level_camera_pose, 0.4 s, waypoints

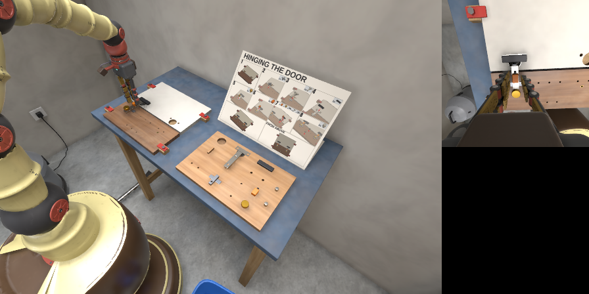R -371 594 789, 0 100 0, 78 0 -63, 27. Base. Camera 642, 2 76 65, 100 -2 0
R407648447500600500578500437027 B500500500

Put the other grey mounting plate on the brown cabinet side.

R433644419500600500578500437024
